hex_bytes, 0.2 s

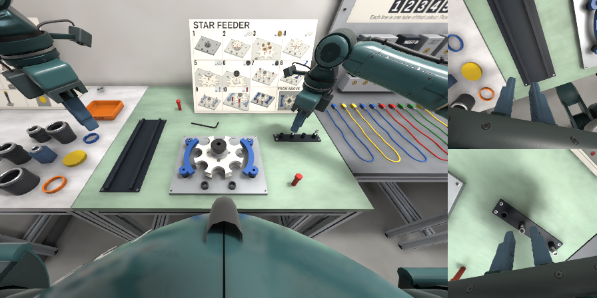R 225 316 375, -2 100 2, 65 0 76, 24. L -290 213 265, 1 100 -1, 82 -1 -57, 22. Base. Head 0 49. Camera 374, 0 75 66, 100 0 0

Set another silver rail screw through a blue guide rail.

7FA7F8881800800800C81800800800800800800CBA800800800800800
